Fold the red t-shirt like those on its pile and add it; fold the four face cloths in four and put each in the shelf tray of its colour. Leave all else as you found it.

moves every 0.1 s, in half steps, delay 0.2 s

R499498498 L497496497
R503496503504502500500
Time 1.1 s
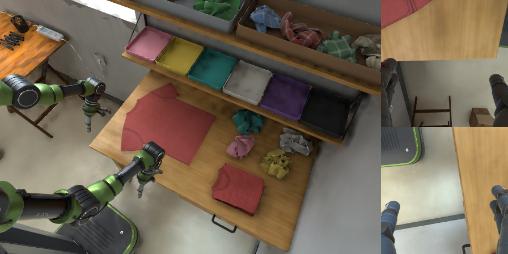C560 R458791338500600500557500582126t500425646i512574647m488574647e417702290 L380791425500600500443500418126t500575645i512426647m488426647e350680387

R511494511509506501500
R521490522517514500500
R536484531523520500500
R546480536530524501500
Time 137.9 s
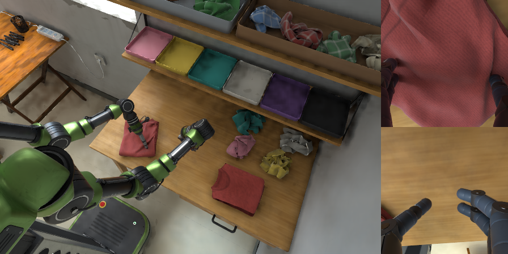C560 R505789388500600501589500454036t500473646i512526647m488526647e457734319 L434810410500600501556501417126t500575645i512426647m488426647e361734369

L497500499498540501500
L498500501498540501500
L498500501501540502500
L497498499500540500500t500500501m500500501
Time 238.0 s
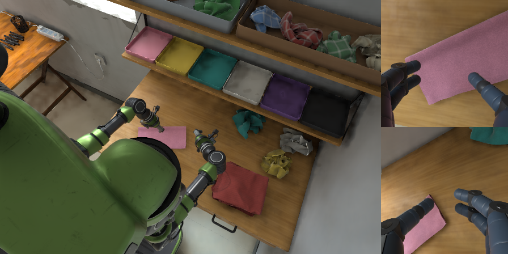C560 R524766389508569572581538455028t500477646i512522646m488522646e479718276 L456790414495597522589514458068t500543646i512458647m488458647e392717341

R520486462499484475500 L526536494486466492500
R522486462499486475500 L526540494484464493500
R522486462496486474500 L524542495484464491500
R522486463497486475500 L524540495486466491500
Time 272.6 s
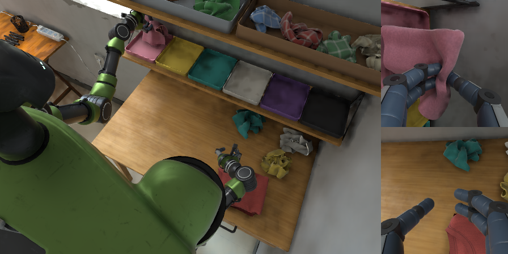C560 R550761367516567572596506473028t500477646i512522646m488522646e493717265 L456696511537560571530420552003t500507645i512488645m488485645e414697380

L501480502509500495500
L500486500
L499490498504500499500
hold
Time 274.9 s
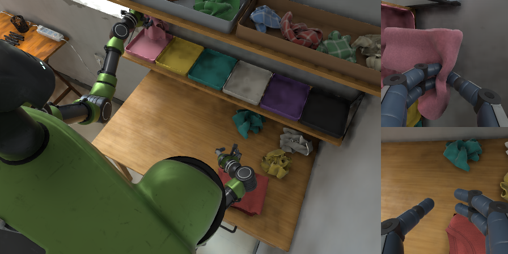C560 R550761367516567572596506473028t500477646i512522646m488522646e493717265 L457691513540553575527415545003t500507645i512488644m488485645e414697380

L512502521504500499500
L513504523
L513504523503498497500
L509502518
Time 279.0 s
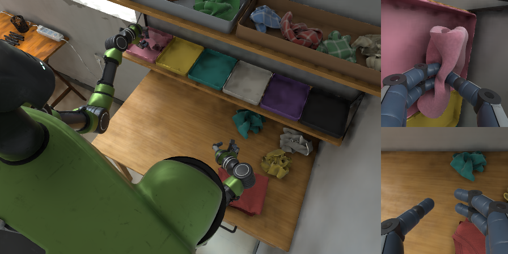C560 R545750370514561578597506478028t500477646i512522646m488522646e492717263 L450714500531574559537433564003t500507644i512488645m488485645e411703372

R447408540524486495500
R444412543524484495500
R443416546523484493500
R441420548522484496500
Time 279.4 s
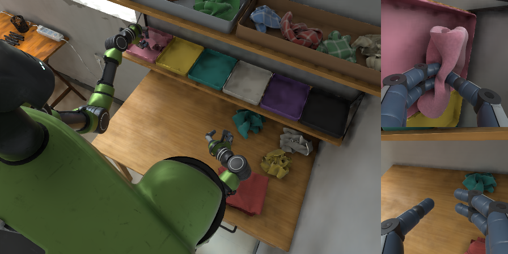C560 R536734377509550586599505487028t500477646i512522646m488522646e492717262 L450714500531574559537433564003t500507644i512488645m488485645e411703372

R440422551522482496500
R439422554521482498500
R441424557519482499500
R441428559517482500500
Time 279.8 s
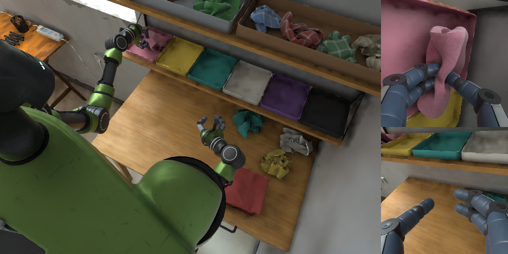C560 R526720386502539592600503497028t500477646i512522646m488522646e495717263 L450714500531574559537433564003t500507644i512488645m488485645e411703372

R441432564517480500500
R441436568517480500500
R440440572517482500500
R442446576517482500500
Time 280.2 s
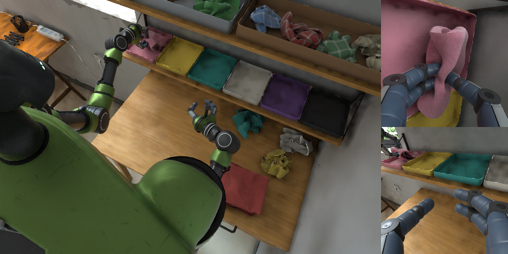C560 R516708397492529595600502508028t500477646i512522646m488522646e500718270 L450714500531574559537433564003t500507644i512488645m488485645e411703372

R440454579517482500500
R440464583515482499500
R439472586513482499500
R440478590509482501500
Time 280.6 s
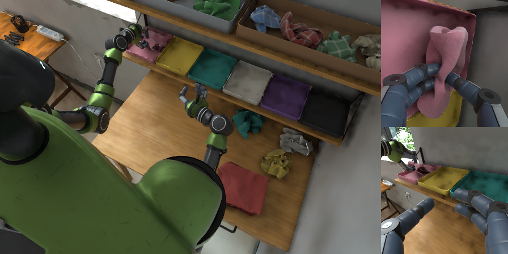C560 R505699411482520596598501518028t500477646i512522646m488522646e504717282 L450714500531574559537433564003t500507644i512488645m488485645e411703372

R444482593507484502500
R447484596507486502500
R449486597505486502500
R453488600505486502500 L500498496
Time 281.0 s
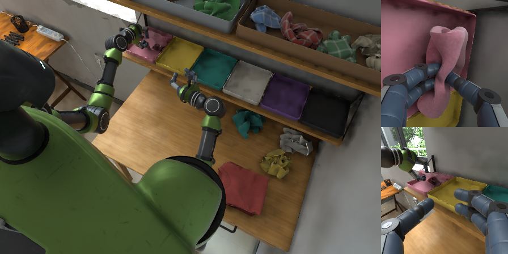C560 R495696427472515595596500528028t500477646i512522646m488522646e507714296 L450714500531574559537433564003t500507644i512488645m488485645e411703372

R457488598505486502500
R463492583504490500500
R473494564504492500500
R483498534
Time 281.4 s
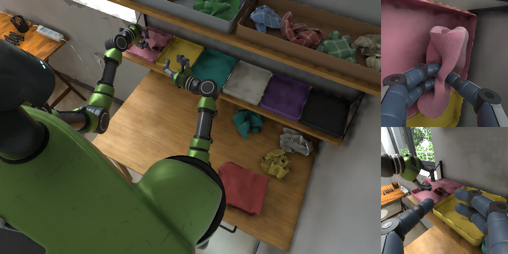C560 R486694444464511593593500536028t500477646i512522646m488522646e508708313 L450714500531574559537433564003t500507644i512488645m488485645e411703372

hold
R500498500
hold
hold
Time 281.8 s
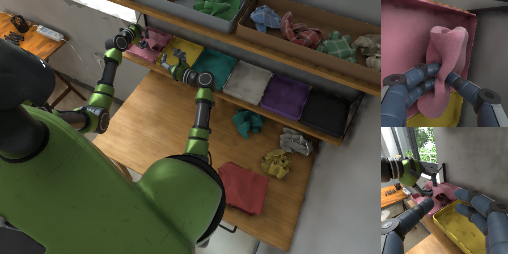C560 R483694451462510592592500538028t500477646i512522646m488522646e508703321 L450714500531574559537433564003t500507644i512488645m488485645e411703371

hold
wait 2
R502498495
R504498494
hold
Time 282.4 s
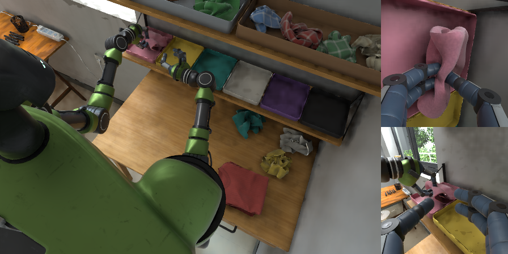C560 R484694451462510592592500538028t500477646i512522646m488522646e508703322 L450714500531574559537433564003t500507644i512488645m488485645e411703371

hold
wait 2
L500500494498500501500
L496502491496500501500
L495504487493500503500
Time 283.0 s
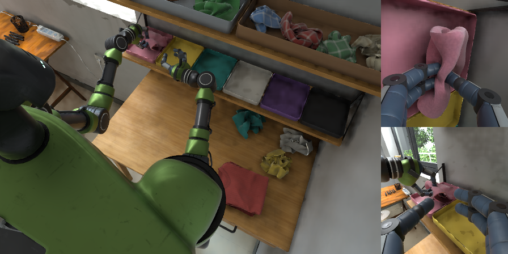C560 R484694451462510592592500538028t500477646i512522646m488522646e508703321 L450714500531574559537433564003t500507644i512488645m488485645e411703371

L492506484491500505500
L492508484491500505500
L491508482490500506500
L491510482490500506500
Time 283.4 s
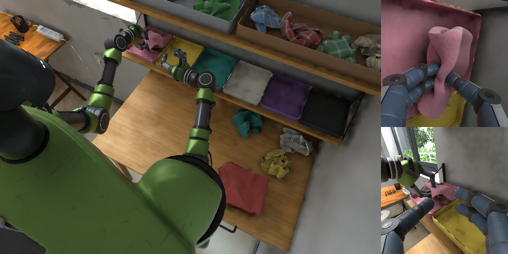C560 R484694451462510592592500538028t500477646i512522646m488522646e508703321 L449715498530577557538436567003t500507644i512488645m488485645e411703371

L493508481490500506500
L494508483491500504500
L495504487493500503500
L496502491
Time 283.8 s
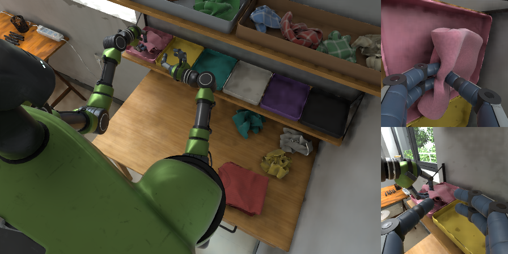C560 R484694451462510592592500538028t500477646i512522646m488522646e508703321 L447717495527581552541441570003t500506644i512488645m488485645e411704371

hold
hold
hold
L502500493
L500502489501500502500
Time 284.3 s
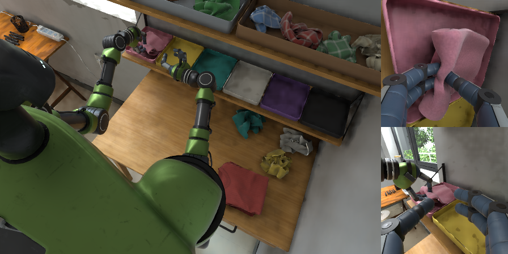C560 R484694451462510592592500538028t500477646i512522646m488522646e508703321 L447718494526583549541444572003t500506644i512487645m488485645e411704371

L499504487
L499502487
L500502489
hold
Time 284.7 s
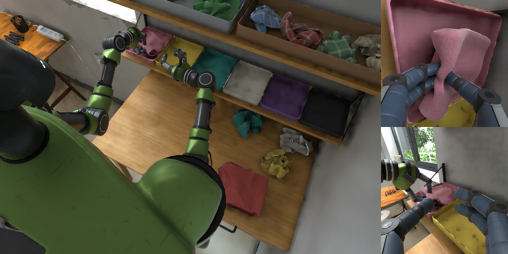C560 R484694451462510592592500538028t500477646i512522646m488522646e508703321 L446719493525583549542444572003t500506644i512487645m488485645e411704370

hold
hold
L501490497502500499500m500512496
L502484499t500492495i500506497m500507497
Lt500508500i500496500m500498500
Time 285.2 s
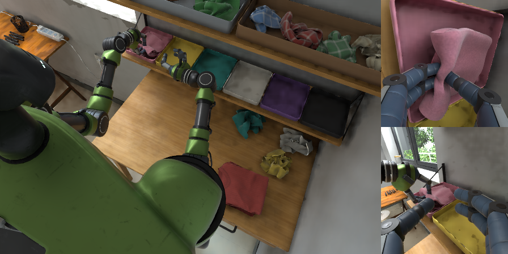C560 R484694451462510592592500538028t500477646i512522646m488522646e508703321 L446719492525583549542445572003t500506644i512487645m488485646e410705369

Lt500518501i500489501m500491501
Lt500519502i500488502m500490501
L500496496t500515501i500490501m500492501
L497494493t500506500i500496500m500497500
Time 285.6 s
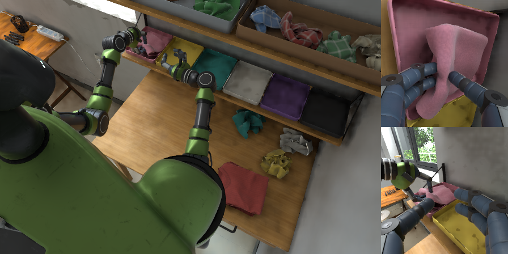C560 R484694451462510592592500538028t500477646i512522646m488522646e508703321 L447718493526583550541444572021t500518645i512481646m488480646e411705369

L495490487t500501500i500499500
L493484481
L491478476t500499500
L488472475502500499500
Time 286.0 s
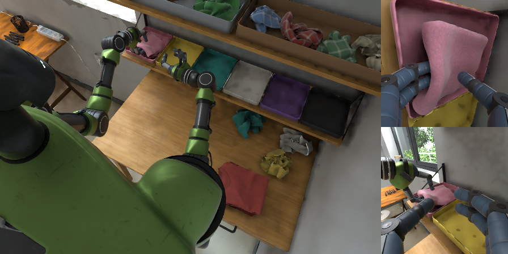C560 R484694451462510592592500538028t500477646i512522646m488522646e508703321 L446717492526583550541444572035t500527645i512475646m488475646e410705369

L487472473503500497500
L489472472505500496500
L489470472
L490470474506500498500
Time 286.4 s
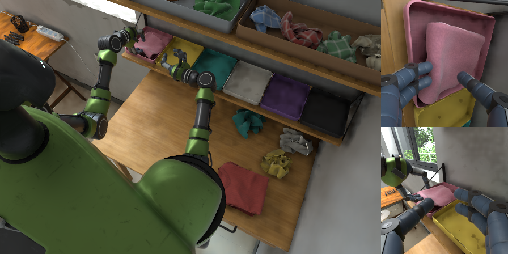C560 R484694451462510592592500538028t500477646i512522646m488522646e508703321 L444713488526582551541443571035t500527645i512475647m488475646e409706367

L490470474
L491470476506500498500
L491468476506500498500
L492472479
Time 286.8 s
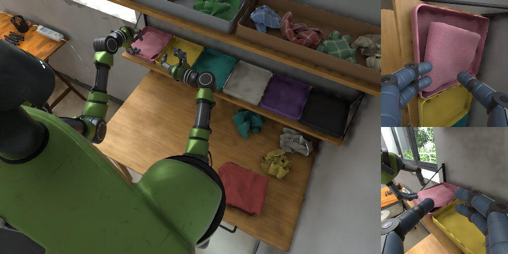C560 R484694451462510592592500538028t500477646i512522646m488522646e508703321 L442708484527580553540440569035t500527645i512475647m488475646e408708363

L494478483504500499500
L496486491
hold
hold
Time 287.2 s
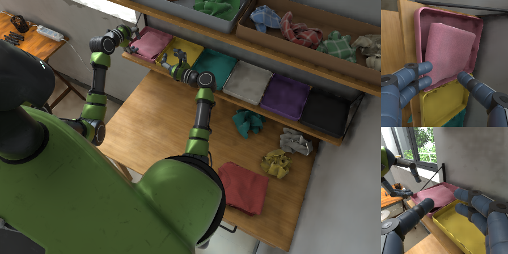C560 R484694451462510592592500538028t500477646i512522646m488522646e508703321 L441704481528578555539438568035t500527645i512475647m488475646e408709361

hold
B500497500
B500487500
L502496495 B500473500
B500459500
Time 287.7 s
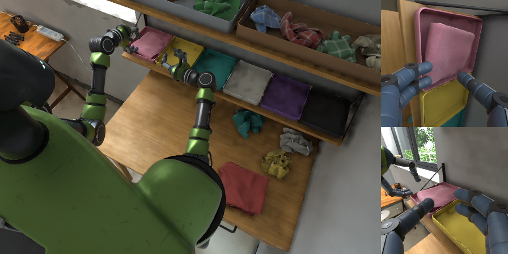C560 R484694451462510592592500538028t500477646i512522646m488522646e509703321 L441704481529578555539438568035t500527645i512475647m488475646e408709361

B500448500
B500440500
B500437500
B500436500
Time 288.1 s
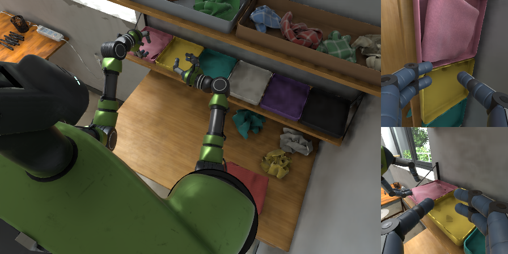C560 R501694442462510592592500538028t500477646i512522646m488522646e522703314 L457704472529578555539438568035t500527645i512475647m488475646e421709354

B500440500
B500446500
B500456500
B500468500
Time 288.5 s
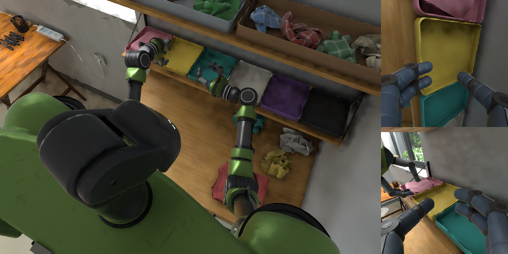C560 R524693430462510592592500538028t500477646i512522646m488522646e545703302 L481703460528578556539438568035t500527645i512475647m488475646e444709342

B500483500
hold
hold
hold
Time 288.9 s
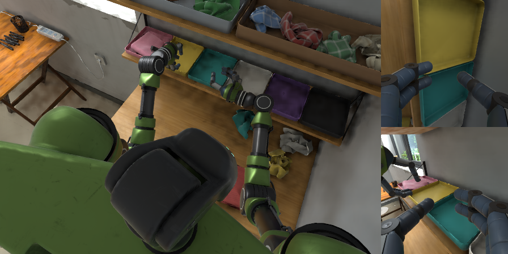C560 R535693424462509592592500538028t500477646i512522646m488522646e558703296 L492703454528578556540438567035t500527645i512475647m488475646e457709335

hold
hold
hold
hold
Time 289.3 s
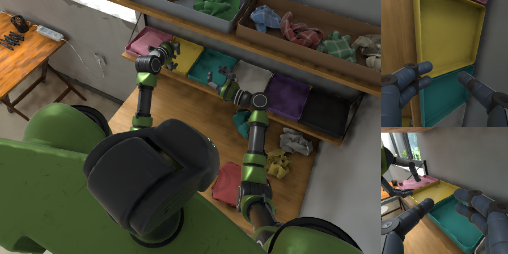C560 R532694426462510592592500538028t500477646i512522646m488522646e558703296 L489704456529578555539438568035t500527645i512475647m488475646e457709335

hold
hold
R504500483500502496500t500496500i500504500m500504500 L497502480501504502500t500503500i500496500m500496500
R514502465500506494500t500493500i500507500m500507500 L499504458504510505500
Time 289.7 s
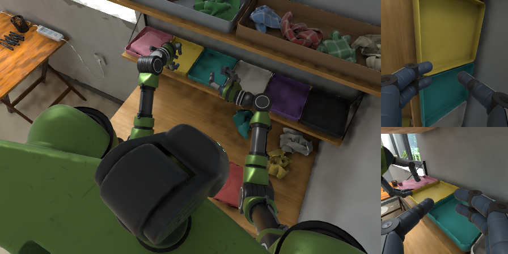C560 R534693425462510592592500538028t500477646i512522646m488522646e558703296 L490703455528578556539438568035t500527645i512475647m488475646e457709335

R527508438499510487500 L497508426507518508500t500503500
R535508418499514485500 L497510403508524510500
R542514404499516481500 L496514390511530511500
R545518401498518479500 L498518389511532513500
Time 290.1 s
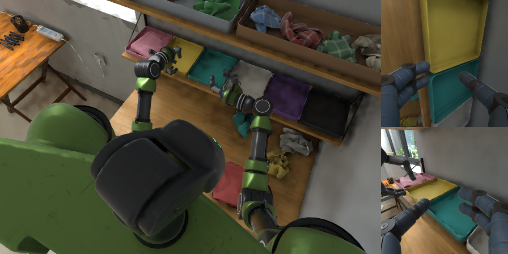C560 R536695419466512593594496535040t500470646i512528647m488528646e558706291 L489705448530578556545437563041t500530645i512471647m488471646e456711331

R549522406498518477500 L504522404514532514500
R552526411498518477500 L509522419516532513500
R554528417498518477500 L514524430518532512500
R556530423498518479500 L516524436520534512500
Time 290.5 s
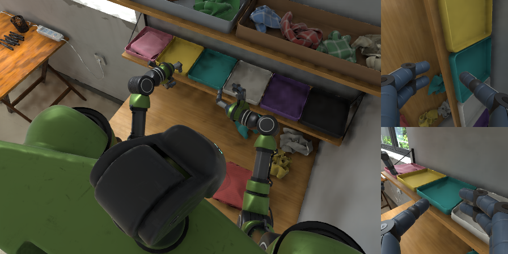C560 R544698403477516596595484525042t500470646i512529647m488529646e556713276 L490708430534576556560437549042t500530645i512471647m488471646e453716316

R558530428498516479500 L517524440521532511500
R560530434498516479500 L517524444522532513500
R564532439495512476500 L518524448522532513500
R568534444492508473500 L517524450522532513500
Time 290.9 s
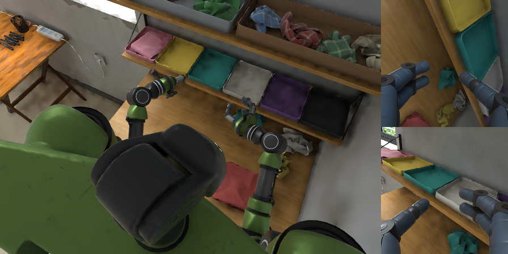C560 R554703390489520597595472516042t500470646i512529647m488529646e554716262 L492712420539572558572438529042t500530645i512471647m488471646e452718305

R572538448488502470500 L517524455523532510500
R573542450487500466500 L516524457523532510500
R575548450485498467500 L516524459521532511500
R575552450485498467500 L517522461522532513500
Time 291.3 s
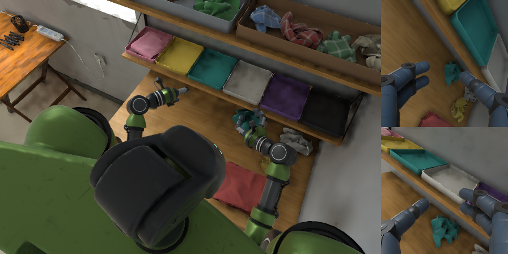C560 R566709381497525597590458514042t500470646i512529647m488529646e553717254 L495716412545567559580441506042t500530645i512471647m488471646e452718297

R575554450485498467500 L516520464524532512500
R574556452485498467500 L515518466525532510500
R573558455485498467500 L516518468526528507500
R571558457485498467500 L516518468528526506500
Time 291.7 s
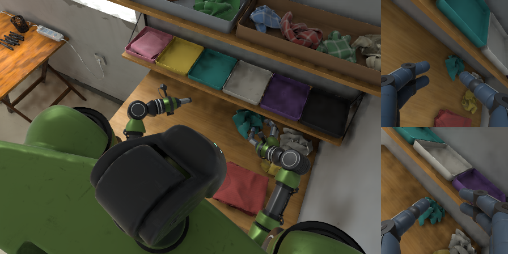C560 R579719373501533594580443519042t500470646i512529647m488529646e553718252 L499720406551562559583448483042t500530645i512471647m488471646e452718293

R568558459485498467500 L514518469530524506500
R565558462485498467500 L514518469532524505500
R560558466485498467500 L512518470534524504500
R558556473485496467500 L513518472534526504500
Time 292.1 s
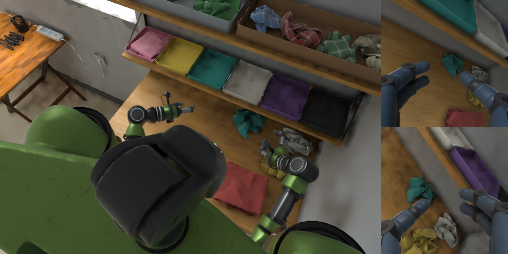C560 R592729366506540592567430526042t500470646i512529647m488529646e553718250 L501723401558554561581456462042t500530645i512471647m488471646e452718289

R557554480485492467500 L513518472532526505500
R558554488485486467500 L511518474532526505500
R561554498485484467500 L512516476531524503500
R563554503486484469500 L511516479531524503500
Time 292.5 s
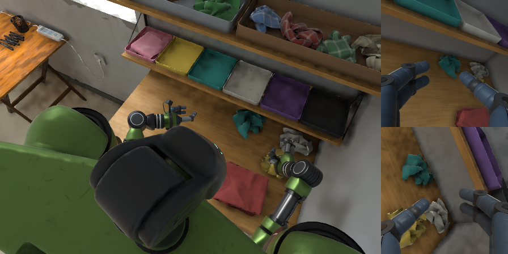C560 R602739362511545588551421534042t500470646i512529647m488529646e554718250 L504726396566544561575467443042t500530645i512471647m488471646e452717287

R566552511486484469500 L512514480532524505500
R566554515486484469500 L510514481532524505500
R566554522485484467500 L511512483532524505500
R563552525486486469500 L509512484532524505500
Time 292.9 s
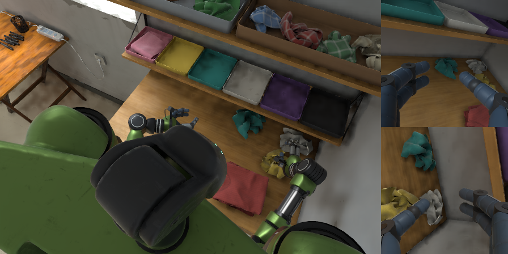C560 R613749363511550586532417545042t500470646i512529647m488529646e558717255 L506729393573534559567481428042t500530645i512471647m488471646e452717286

R552544525487488473500 L508510488527520504500
R540534519489490478500 L506508489520516503500
R521520511 L503504492511510502500
hold
